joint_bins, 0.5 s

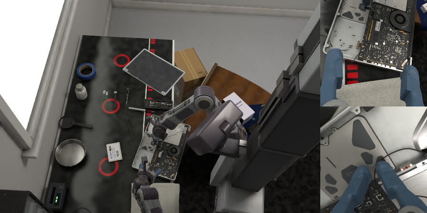R joints 142 11 14 112 22 -24 16, 403 -226 27, 11 -5 -99, -40 -92 0, 7. L joints 118 31 72 100 32 -36 88, 392 -6 154, -6 -71 -70, -100 9 0, 72. Torso joints 305. Base. Camera 301 486 1491, 7 -53 -85, -98 -20 4

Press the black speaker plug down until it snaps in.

128 128 128 127 128 128 128 0 128 128 128 128 128 128 128 255 128 128 128 128
